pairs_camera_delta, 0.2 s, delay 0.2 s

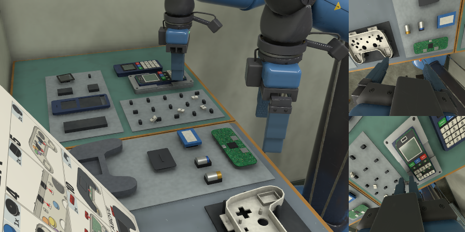R 8 -107 962, -1 86 51, 11 -51 85, 14. L 155 17 631, -1 86 52, 8 -51 85, 94. Camera 448, 1 -86 -51

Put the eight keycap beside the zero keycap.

R: position x=-7 y=-13 z=+23 rotation rx=+0.5 ry=-13.4 rz=-8.3 grip=-2 | L: position x=+0 y=+0 z=+0
